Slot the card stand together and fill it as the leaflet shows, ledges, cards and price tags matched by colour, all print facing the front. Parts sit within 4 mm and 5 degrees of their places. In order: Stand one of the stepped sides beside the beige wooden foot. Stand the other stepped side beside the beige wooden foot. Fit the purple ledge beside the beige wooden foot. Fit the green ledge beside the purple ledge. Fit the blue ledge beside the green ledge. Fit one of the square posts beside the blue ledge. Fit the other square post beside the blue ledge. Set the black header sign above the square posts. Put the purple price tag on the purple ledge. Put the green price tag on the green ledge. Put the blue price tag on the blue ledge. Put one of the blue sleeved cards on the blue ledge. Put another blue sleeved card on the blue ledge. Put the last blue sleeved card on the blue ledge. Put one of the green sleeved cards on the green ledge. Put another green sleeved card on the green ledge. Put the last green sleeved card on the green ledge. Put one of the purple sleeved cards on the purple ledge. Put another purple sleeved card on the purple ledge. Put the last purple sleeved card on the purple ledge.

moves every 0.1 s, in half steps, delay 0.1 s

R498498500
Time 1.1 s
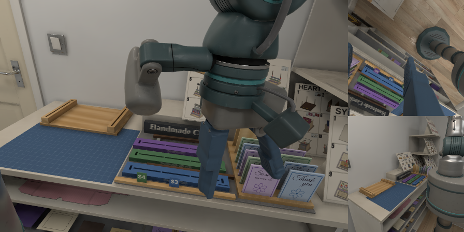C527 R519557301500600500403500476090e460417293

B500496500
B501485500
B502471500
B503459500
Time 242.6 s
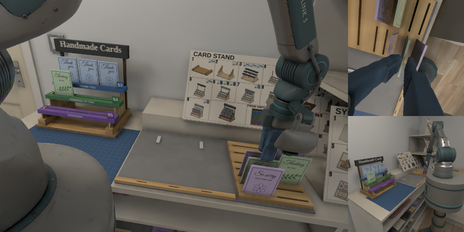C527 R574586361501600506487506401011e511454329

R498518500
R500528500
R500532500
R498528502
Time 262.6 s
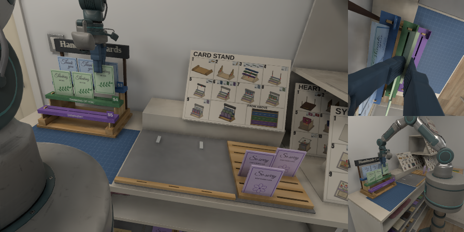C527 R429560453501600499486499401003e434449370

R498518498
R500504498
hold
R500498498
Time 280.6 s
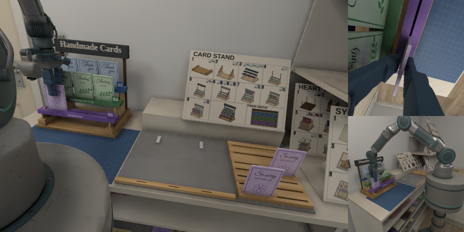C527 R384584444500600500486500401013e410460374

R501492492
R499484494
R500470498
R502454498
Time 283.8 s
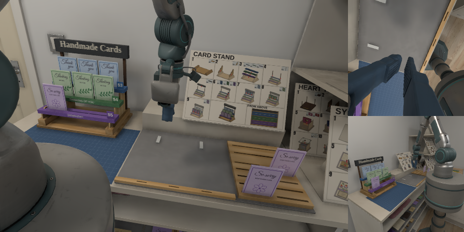C527 R505574385500600505487505401011e470432338

R598506451
R598506449
R598506451499500496500
R597504453
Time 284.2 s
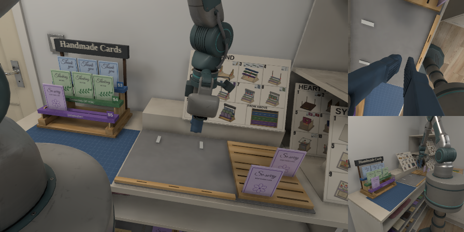C527 R527576374500600506487506401011e482435334

R595504453500500498500
R594504450
R594504448502500498500
R592506450
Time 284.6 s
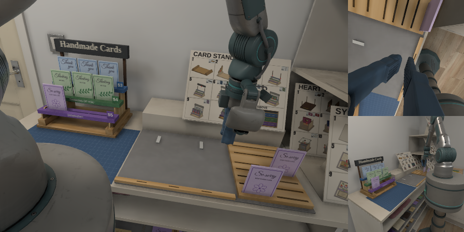C527 R548577364500600506487506401011e493439330

R589508454
R584510461
R570514467
R553522475
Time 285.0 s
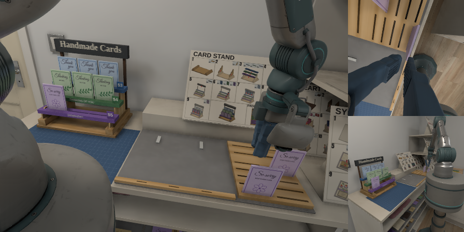C527 R567580354500600507487507401011e504446325

R532526486
R513522494
R502514500
hold
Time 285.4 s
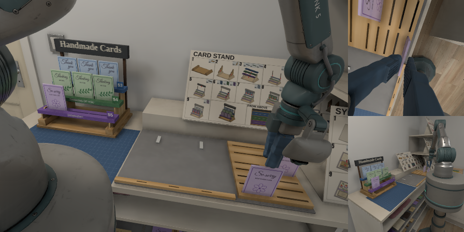C527 R573585352501600507487507401011e511452324

hold
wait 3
R496498499
hold
hold
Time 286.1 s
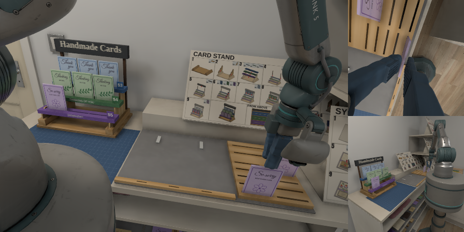C527 R573586352501600507487507401011e511452324

hold
R500512498
R500530498
R500544500
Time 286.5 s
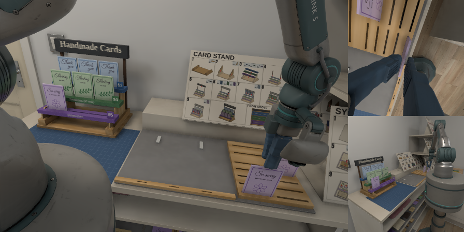C527 R573587352501600507487507401011e511453325

R498550500
R498544502
R499530504
R498512502
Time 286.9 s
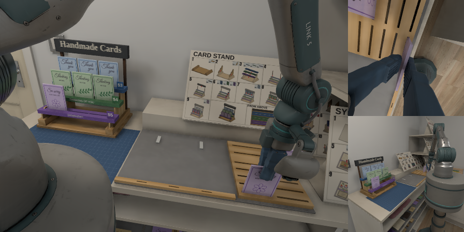C527 R573597353501600506487507401011e516459327

hold
R500496498
R500498498500500500489
hold
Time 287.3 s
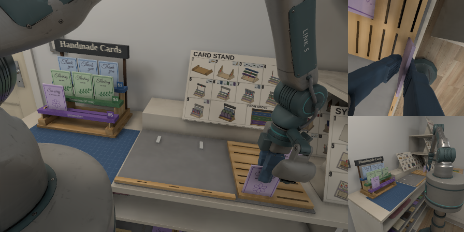C527 R573599354501600507487507401011e517460327

hold
hold
hold
hold
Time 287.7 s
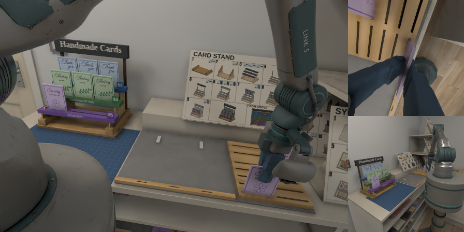C527 R573599354501600507487507401003e517460327

R498484496
R498472496
R498456498
R494448499
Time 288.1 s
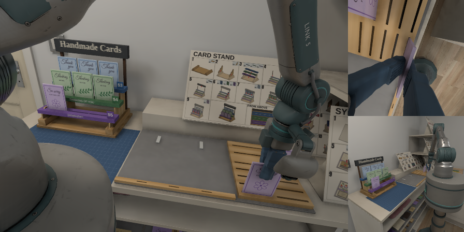C527 R573596354501600507487507401003e516459327

R478450505
R457460512
R431470525
R412480534
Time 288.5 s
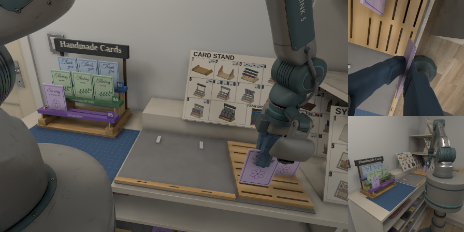C527 R567586356501600506487507401003e509451326

R400486539
R396488541
R396490540498500502500
R398492537
